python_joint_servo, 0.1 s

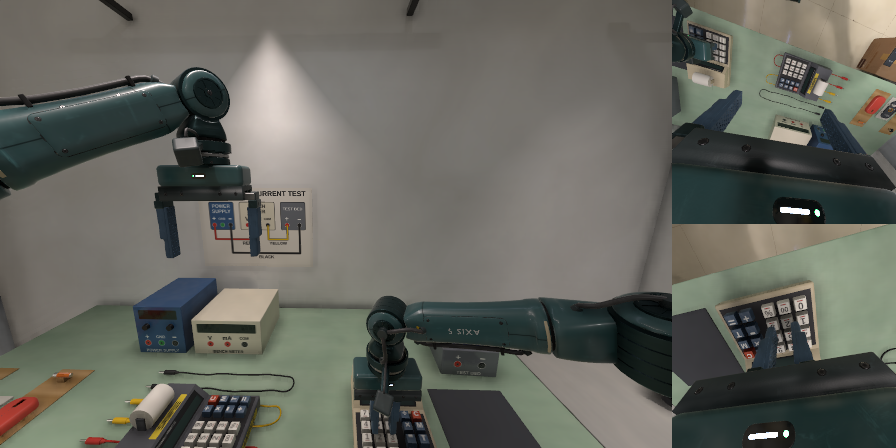R joints 99 29 -107 94 -83 77 -113, 480 -110 73, 0 0 -100, 7 100 0, 20. L joints 127 24 -93 64 117 -115 45, 485 160 407, 0 0 -100, 0 100 0, 110. Torso joints 381. Base. Camera 122 -5 514, 98 -5 -20, -5 -100 0
right.servo_j([1.727, 0.504, -1.859, 1.634, -1.444, 1.352, -1.972])
right.gripper.move(0.020)
left.servo_j([2.214, 0.420, -1.621, 1.120, 2.035, -2.008, 0.791])
left.gripper.move(0.110)
torso.move(0.381)
base.move(0.000, 0.000, 0.000)

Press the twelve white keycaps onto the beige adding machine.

right.servo_j([1.756, 0.580, -1.850, 1.666, -1.431, 1.381, -2.017])
right.gripper.move(0.060)
left.servo_j([2.215, 0.420, -1.621, 1.121, 2.035, -2.007, 0.792])
